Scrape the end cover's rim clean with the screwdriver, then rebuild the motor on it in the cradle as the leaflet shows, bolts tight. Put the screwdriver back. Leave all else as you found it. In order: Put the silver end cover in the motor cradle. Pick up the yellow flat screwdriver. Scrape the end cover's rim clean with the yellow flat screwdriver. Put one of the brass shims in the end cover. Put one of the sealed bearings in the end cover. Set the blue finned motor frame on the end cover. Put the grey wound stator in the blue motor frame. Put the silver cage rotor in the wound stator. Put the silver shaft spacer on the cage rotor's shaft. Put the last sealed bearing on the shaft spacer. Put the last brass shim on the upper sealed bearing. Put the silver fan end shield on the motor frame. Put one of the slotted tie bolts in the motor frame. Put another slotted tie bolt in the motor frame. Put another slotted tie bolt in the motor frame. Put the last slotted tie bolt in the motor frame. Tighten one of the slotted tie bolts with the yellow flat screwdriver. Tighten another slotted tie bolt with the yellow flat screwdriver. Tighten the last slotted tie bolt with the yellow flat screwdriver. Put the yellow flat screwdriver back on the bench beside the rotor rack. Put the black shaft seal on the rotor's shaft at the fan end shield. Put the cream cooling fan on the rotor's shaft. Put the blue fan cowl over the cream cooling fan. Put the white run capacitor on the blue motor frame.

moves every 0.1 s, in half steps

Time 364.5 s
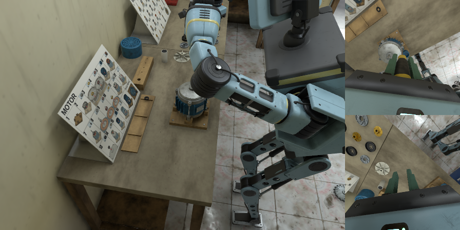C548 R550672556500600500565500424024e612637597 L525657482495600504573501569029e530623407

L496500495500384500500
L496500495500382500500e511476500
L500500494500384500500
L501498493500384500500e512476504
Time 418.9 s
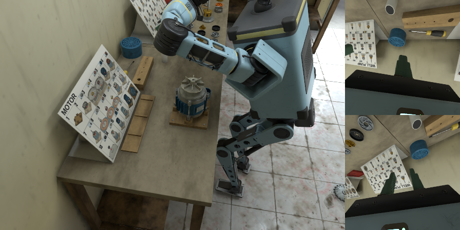C548 R503668582440571538446499416038e582609620 L482667550440570539446500416000e500619453

R454524510 L450526509500498500500
R432536514 L430538513
R418542516e456534481 L418542516e488532509
R416550521e454538477 L417550518e489534515
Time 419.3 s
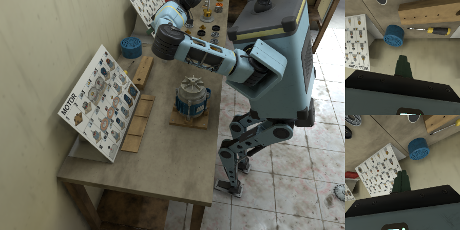C548 R490675585441571538446500416000e574615617 L468674553440571538446500416000e497626455

R419554524e458546480 L419554524e486536525
R425560528e459552484 L423560529
R426560532e464552484 L426560532
R432562534e465556484 L432562536
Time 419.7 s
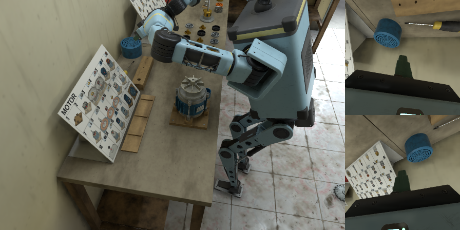C548 R472688591441571538446500416000e565626612 L451687559440570538446500416000e495634462

R439562535e468554485 L441562536
R452552530 L454552529
R465532520 L468532522
R485520510 L485520510
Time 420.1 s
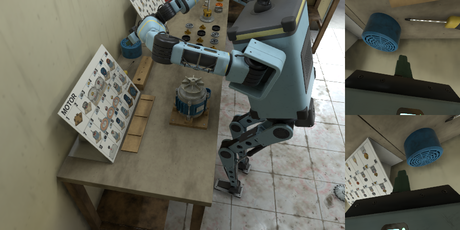C548 R461699597441571538446500416000e559636609 L440698565440571538446500416000e495643471

R494504502
hold
hold
hold
hold
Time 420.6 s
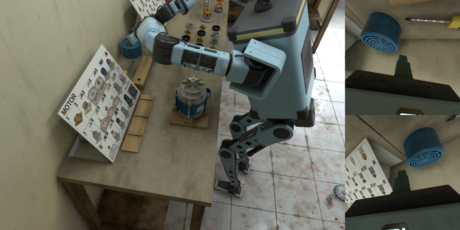C548 R461700597440571538446500416000e559637609 L440699565440570538446500416000e495644472

L500500500
hold
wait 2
R488516507 L488516507
R474534515500498500500 L474534515
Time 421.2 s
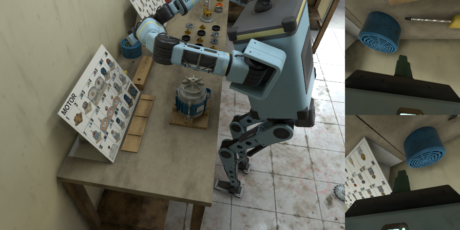C548 R459702598440571538446500416000e559638609 L438701566440570538446500416000e495645473

R466550522 L464548523
R465550527 L463550526
R473542519 L472542522
R483528511 L482528514
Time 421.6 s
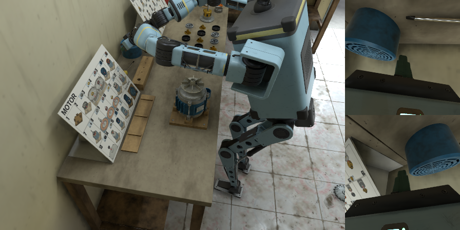C548 R452712603440571537447500415000e555648605 L431711571440570538446500416000e497654482

R490518506e492512486 L488518507
R491514506 L491514506
R494508502
L498504501
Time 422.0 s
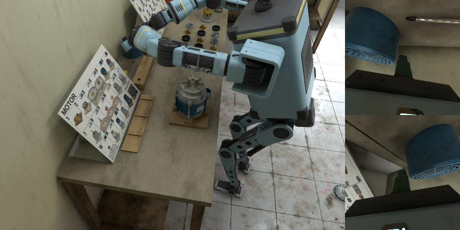C548 R451714603440571537447499415000e554651603 L429713572440570538446500416000e498657485

hold
hold
hold
R499500503500500500533 L500500500500500500533
hold
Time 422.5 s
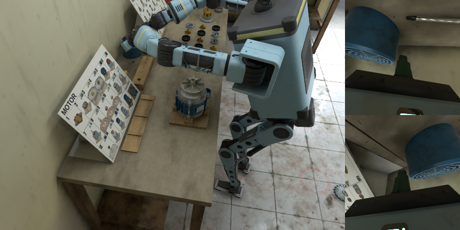C548 R451714604440571537447500415004e554650603 L429713572440570538446500416001e498657485

R500500500
hold
hold
hold
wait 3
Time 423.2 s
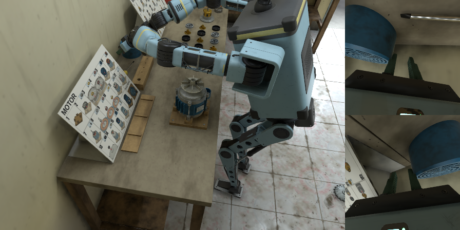C548 R451714606441571539446500416030e554650603 L428713570439570537447499415030e498656484

hold
L515500516
hold
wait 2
R498488479498498501507 L516486513502504499507
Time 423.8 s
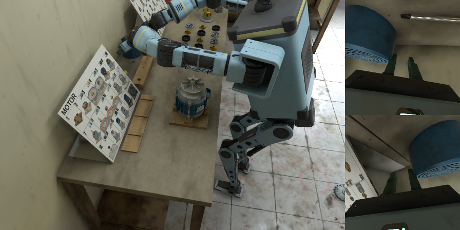C548 R451714606441571539446501416030e554650603 L428713570439570537447499415030e498656484

R504472477 L519472510
R505452470 L527454509e495462487
R511444468 L535444506
R518432465 L539430501
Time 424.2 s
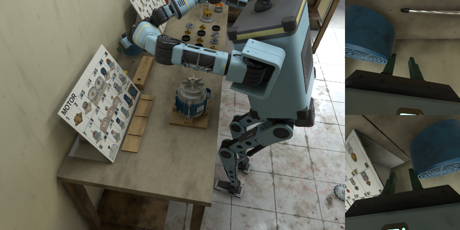C548 R454706605441570539445501416034e556644606 L430705568439570536447498415034e496649479

R525426460e518440512 L547426498
R530424458 L552424496
R538428455 L560428493e499450466
R544432454 L566430493e504444466
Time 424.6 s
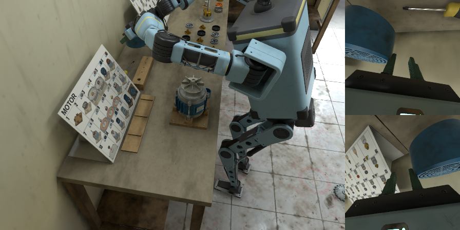C548 R462690600441570539445501416034e562631611 L438689563439570536448498415034e495639470

R550438454 L572438491
R557444454 L576444491
R561446452 L578446490
R561450452e532454509 L581448487e510460472
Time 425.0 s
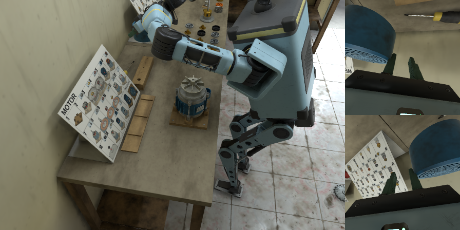C548 R475678594441570539445501416034e569621615 L452677557439570536447498415033e496630461

R561452452e533454506 L583450486e512460476
R563452453e533458506 L584452488e513462478
R563452453e532462504 L584452490
R561452454e530462501 L582452489
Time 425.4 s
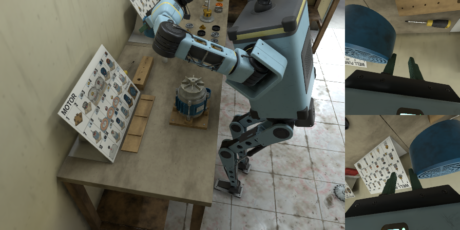C548 R490668588441571539445501416033e577612618 L467667551439570536448498415033e499622454

R559454453e530464499 L582454489
R553456455e524474501 L574456492
R546464460e514496507 L567466495
R533470465e509498505 L556470499
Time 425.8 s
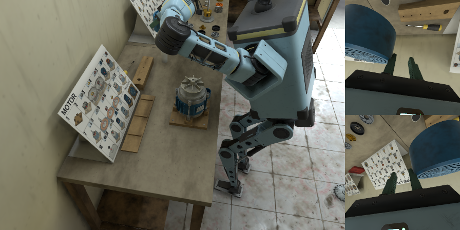C548 R503659582441571539445501416033e583607620 L480658546439570536448498415033e502616450

R522478470 L545478504
R509484475 L530484510
hold
L515498516
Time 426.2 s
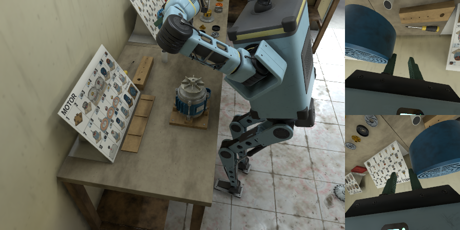C548 R507657581441571539445501416033e585606620 L484656545439570536448498415032e503614449

hold
hold
hold
L515498516 B499501502
B498501504
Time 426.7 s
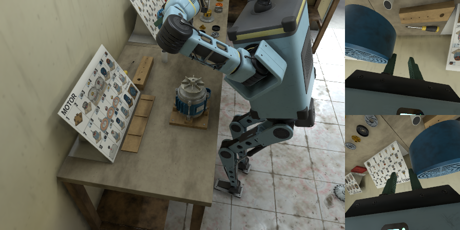C548 R507657581441571539445501416033e585606620 L484656544439570536448498415032e503614448

B497502507
B495502509
B494503511
B493503513
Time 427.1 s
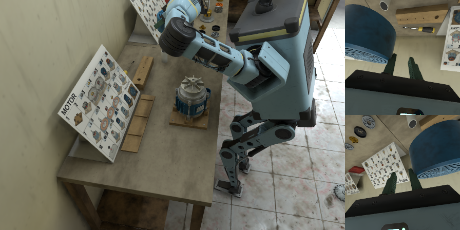C548 R507657576440571538448501415033e583606617 L484656539438570534450498413032e506614444

B493504515
B492504516
B492504516
B492504516
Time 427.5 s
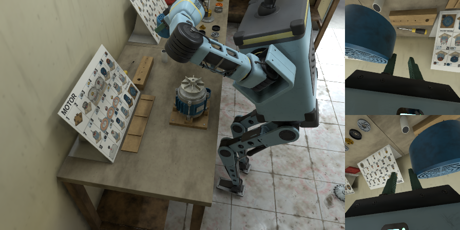C548 R506657568439571535452501412033e580606613 L485656530436570531454498411032e511614435

B492504516
B492504515
B493503514
B494503512
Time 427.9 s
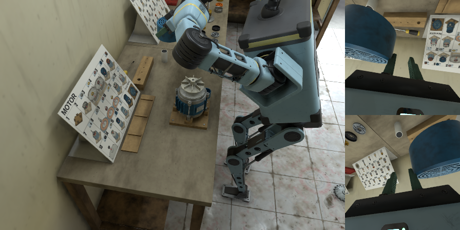C548 R505657559437571532456501410033e578606608 L486656520435570528458498409032e517614428

B495502510
B496502508
B497501505
B498501502
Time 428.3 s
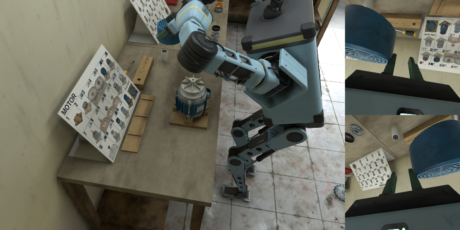C548 R505657555436571530458501409033e576606605 L487656516434570527461498408032e520614424

B497502506
B491505519
B482508535
B474511549
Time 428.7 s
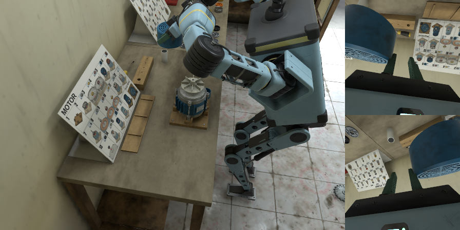C548 R505657546435571527463501407033e574606600 L489656506433571523466498406032e528614415

B468514559
B465515566
B465515567
B467514564
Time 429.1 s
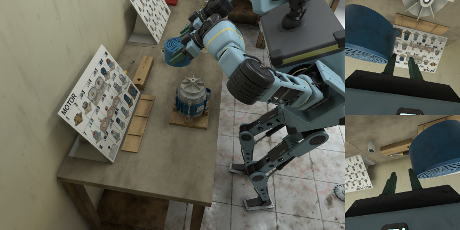C548 R511657511431571514482501402033e567606578 L503656469430570510485498401032e558614388

B471512556
B477510545
B484507530
B493503514
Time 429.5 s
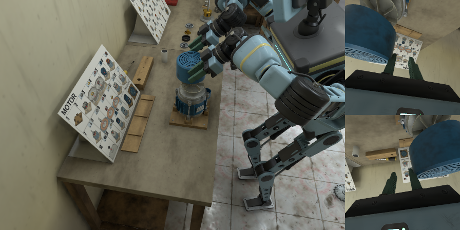C548 R520656488429571504496501400033e565606562 L518656444429570500499498400032e583614372

R498500484
hold
hold
hold
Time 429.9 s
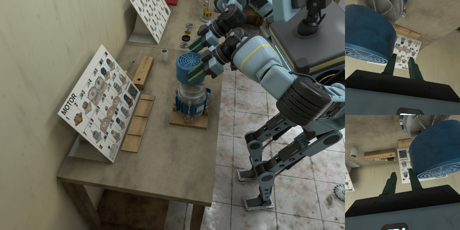C548 R519657488430571503496501400033e565606561 L517656444429570499499498400032e583614372

hold
hold
hold
hold
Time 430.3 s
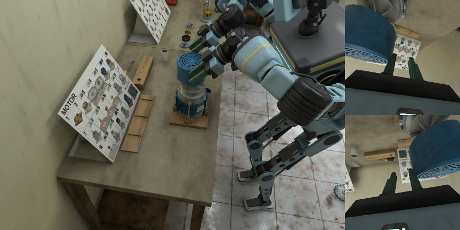C548 R519657487430571503496501400033e565606561 L518656444429570499499498400032e584614372

hold
R510508481 L511508522
R514520481 L515520522
R514536481 L514536520
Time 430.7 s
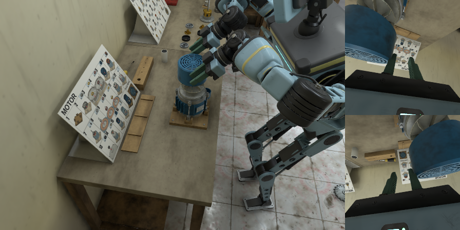C548 R520659487430571503496501400033e565607561 L519658444429570499499498400032e583614372

R511546478 L510546520
R507552480 L506552521
R505552481e483518485 L506552521e483520511
R503542480e487514484 L504544522e485514510
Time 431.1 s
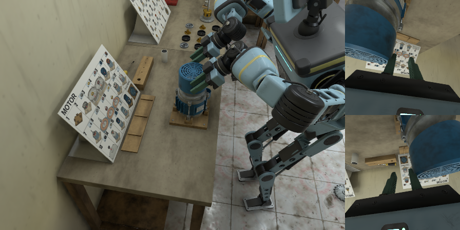C548 R521670487430571504496501400033e561611560 L520669444429570499500498400032e581619371

R503530480e488514486 L504530520
R504516479e492508490 L506516519
Re496502491
R503498481 L504498522
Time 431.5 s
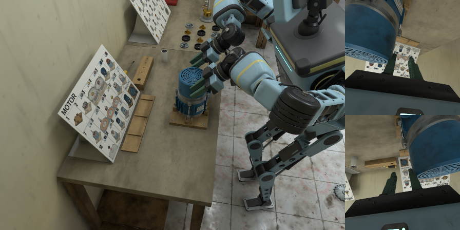C548 R521675487430571503496501400033e560613559 L520674444429570499499498400032e580621371

hold
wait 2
R503504480 L504506522
R501512480 L504514522
R501518482 L504520522
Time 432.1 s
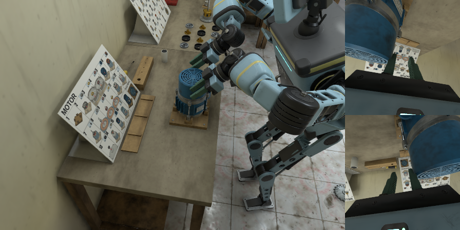C548 R521677487430571503496501400032e559614559 L520676444429570499500498400032e579622371

R501516482 L504518522
L504510522
R501504482
hold
hold
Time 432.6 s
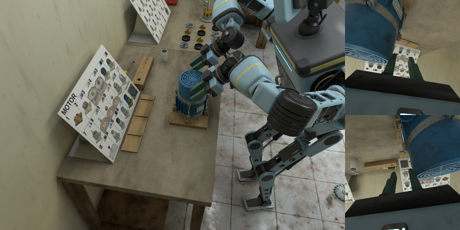C548 R521678487429571503496501400033e559615559 L520678444429570499500499400032e579623371

R501504482497496499467 L503504523502504499468
hold
hold
hold
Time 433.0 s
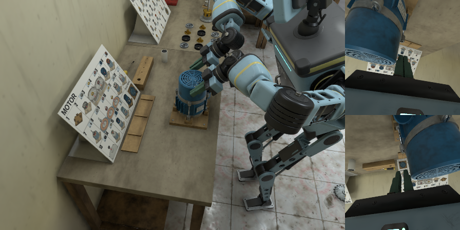C548 R521679485430571501498500400001e558616557 L520678447429570501498499400000e578623373

hold
hold
hold
hold
R500486500 L501488497
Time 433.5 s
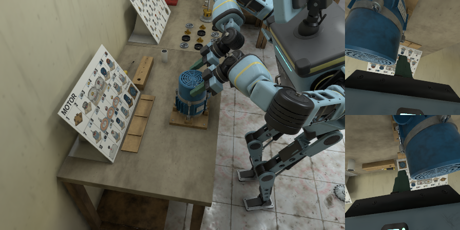C548 R522679485430571501498500400000e558615558 L520678447429570501498499400000e578623373

R501460502 L502464495
R501448502500500494500e517474510 L509444484498506494500e529470480
R503456497500500478500e514478507 L521434466494514485500e547466462
R502470484498500468500e505490496 L537450442490522476500
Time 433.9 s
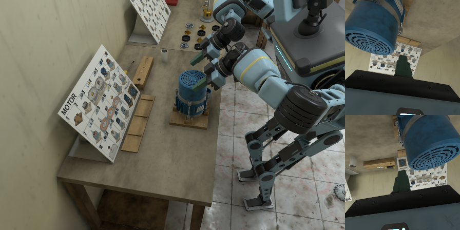C548 R522670485435576501498500400000e561611559 L523667443433574503493497400000e584618368

R501482471498502464500 L552484419488528470500
R500492463498502464500 L559508405487530468500
R501500461498500464500 L563516399487530467500
R500502463498500464500 L566516400485532467500
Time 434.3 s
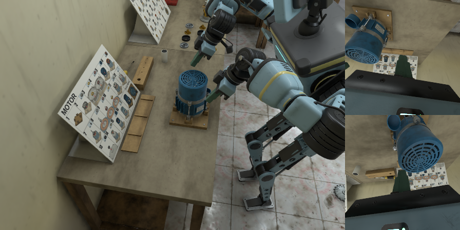C548 R522667478458591501497499400000e559613553 L535666424453588508470493405000e599623351

R500502463498500464500 L568516400485532467500e568532445
R500504461498500464500 L567518398484530465500e564528455
R500506461498500464500 L566518396484530465500e558530462
R501512465499500466500 L564516401485530467500e550530469
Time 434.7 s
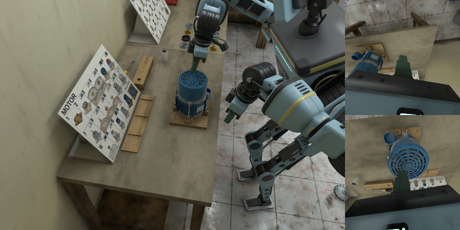C548 R523668469485599500497499400000e555618542 L550670402477597507446493416000e613630341

R503522475500500472500 L560512409485528469500e542526477
R503530486499500481500 L550510422487524473500e532524483
R502526495 L539508441490518480500e523518488
R500524500 L524506464493510488500e513508495
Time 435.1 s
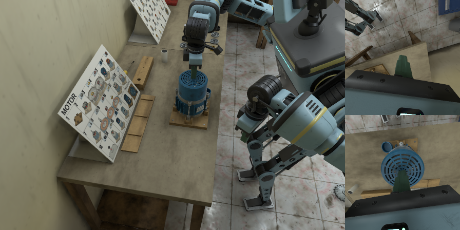C548 R523673466500600499497499400000e553623537 L561672385496600502431499428000e621635336

R498520501 L511502485495504493500
R498522501
hold
hold
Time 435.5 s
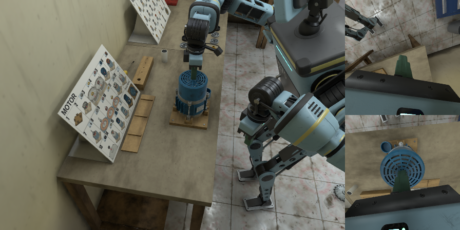C548 R523674465499600499497499400000e553624537 L563672384499600500430499429000e622635336

hold
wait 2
L496500500
L493500499
hold
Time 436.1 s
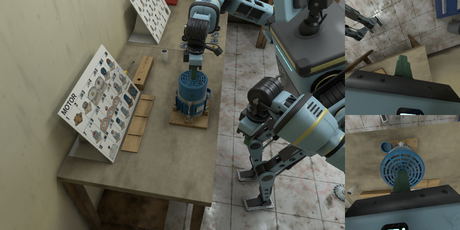C548 R523674465500600499497499400000e553624537 L563672383499600500430499429000e622635336

hold
hold
R498494501502500499540
R498468505502500499540
R487444533500498504540e512468525
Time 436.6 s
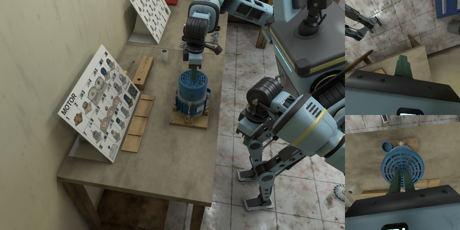C548 R523671466500600500497500400019e553623536 L562672383500600500430500429000e622635336

R479440566499496509537e515464552
R471464594500494511500e512482577
R466496608502494510500e509504591
R462508614501494508500e513510596
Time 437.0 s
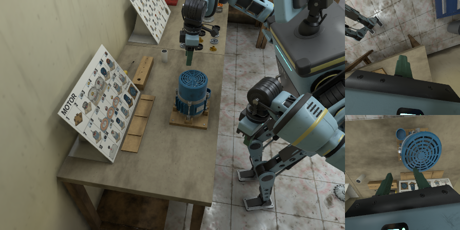C548 R517663485493600499501500400056e556619552 L562672383499600500430499429000e622635336

R462508614499494509500e518512594
R464508616500494511500e524514592
R467508617502496510500e528516586
R464510616499496509500e531520582
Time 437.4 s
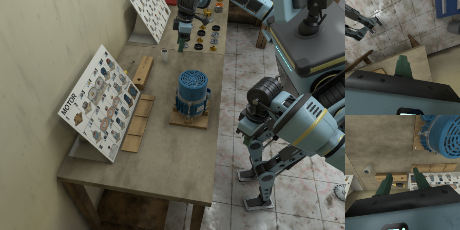C548 R509665510485599499505500400056e560622573 L562672383499600500430499429000e622635336

R464518614499494509500
R467534610501494508500
R466548604500494511500
R468558599500494511500e533538560
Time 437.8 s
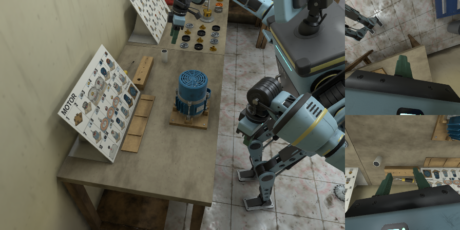C548 R501672534478598497510499401056e567630589 L562672383499600500430499429000e622635336

R471568594499494509500e532538552
R472576587499496509500e529542546
R472582580500496511500e525546540
R473580573500494511500e523540532
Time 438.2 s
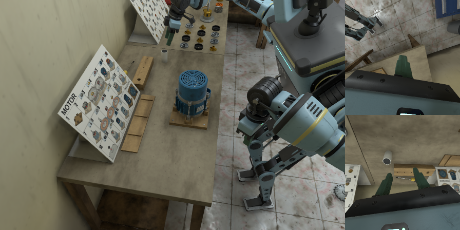C548 R494688554471596495514499401056e573639599 L562672383499600500430499429000e622635336

R477582567499494509500e522542528
R482562552499496507500e516530519
R489544537500498504500e508518510
R494520517
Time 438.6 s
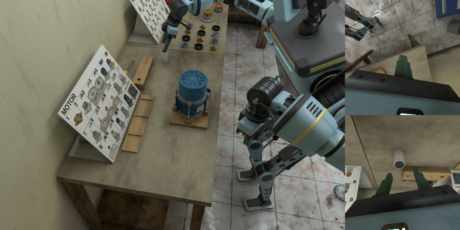C548 R490702566467594494518500402056e577645604 L562672383499600500430499429000e622635336

hold
hold
hold
R500500500
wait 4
R500502500
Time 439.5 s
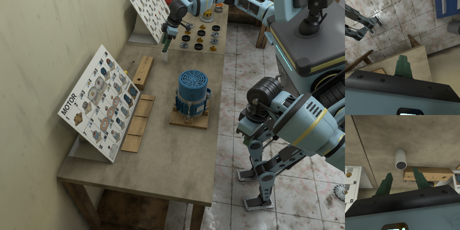C548 R490703566467594494517500402056e577646604 L562672383499600500430499429000e622635336

hold
hold
hold
R498526501
